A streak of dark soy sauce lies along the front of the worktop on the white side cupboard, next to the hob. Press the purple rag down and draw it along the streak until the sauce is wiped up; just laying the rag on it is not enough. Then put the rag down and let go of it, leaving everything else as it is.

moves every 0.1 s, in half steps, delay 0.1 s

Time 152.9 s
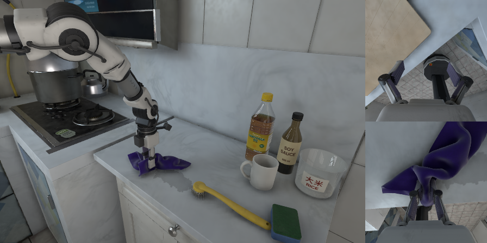C525 R471619412500600500572500430015e442504369 L225577467500600500600500507096e229477402

R499496499
R496486498
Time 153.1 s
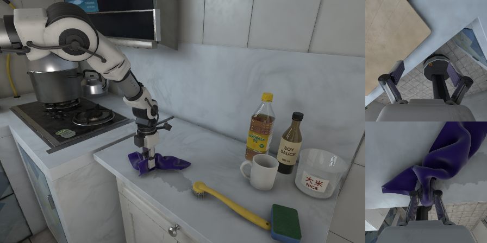C525 R471618412500600500572500430015e442504369 L225577467500600500600500507096e229477402

R497478500
R499470501501498499500
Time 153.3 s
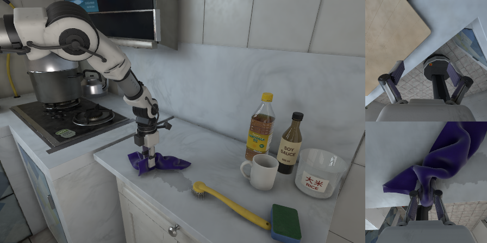C525 R471617413500600500572500430015e443503367 L225577467500600500600500507096e229477402

R500464506
R503462511503500497500
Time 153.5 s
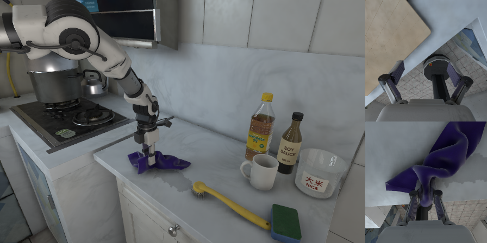C525 R471614413501600501572500431015e444502365 L225577467500600500600500507096e229477402

R505464514504500496500
R507468521507500493500
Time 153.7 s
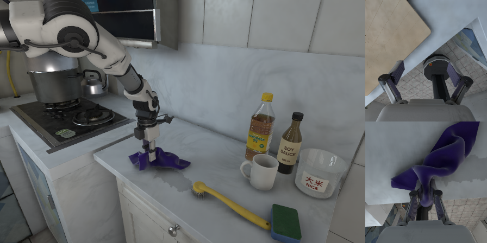C525 R472611415502600502572500430015e444501363 L225577467500600500600500507096e229477402

R509470527507498493500
R512474533509498492500
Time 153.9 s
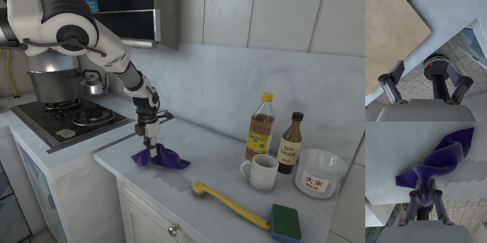C525 R473608418504600504572500431015e444500363 L225577467500600500600500507096e229477402

R515478539510500490500
R516482543512500489500
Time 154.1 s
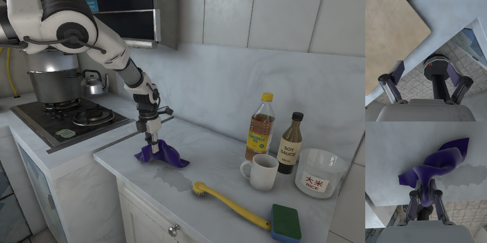C525 R475606422507599507572500431015e443499365 L225577467500600500600500507096e229477402

R516488543512498489500
R517492547512498489500
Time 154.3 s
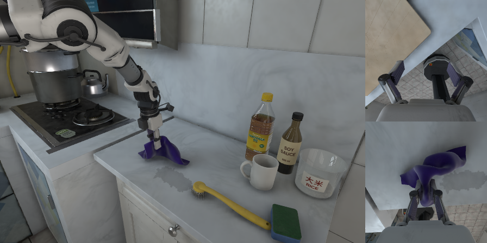C525 R476605427510599511572500431015e441499369 L225577467500600500600500507096e229477402

R517500547513500488500
R516506546513500488500
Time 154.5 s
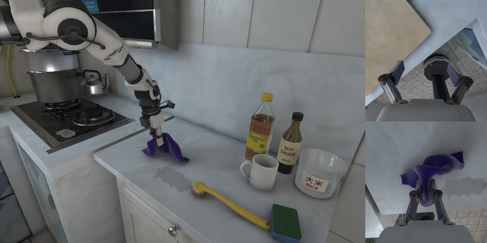C525 R478605432514598515572500431015e439499373 L225577467500600500600500507096e229477402

R516510543512498489500
R516514540510498490500
